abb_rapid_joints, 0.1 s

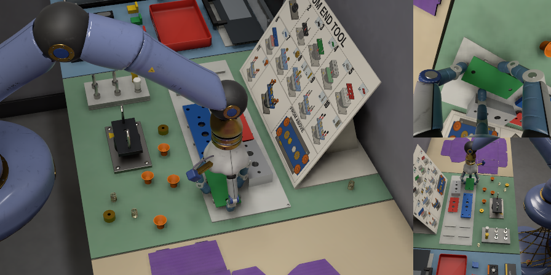R joints 30 44 18 88 -16 50 -93, 559 -160 23, 0 0 -100, 7 100 0, 61, tips 0 -38 147, 34 19 146, -33 19 146. Torso joints 539. Base. Camera 231 -1067 1092, 22 69 -69, 95 -30 0
MoveAbsJ [30.1,44.4,18.1,88.2,-16.3,49.9,-92.5], vmax, fine, tool0;
g_MoveTo 60.8;
Set_thumb [0.0,-37.9,146.9];
Set_index [34.3,19.3,146.4];
Set_middle [-32.9,18.9,146.4];
Set_torso [539.2];
Set_base [0.0,0.0,0.0];

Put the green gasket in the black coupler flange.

MoveAbsJ [30.1,40.4,18.9,91.0,-15.5,51.1,-91.9], vmax, fine, tool0;
g_MoveTo 45.7;
Set_thumb [0.0,-36.3,146.7];
Set_index [31.4,17.8,146.5];
Set_middle [-29.6,17.3,146.0];
Set_base [0.0,0.1,0.0];
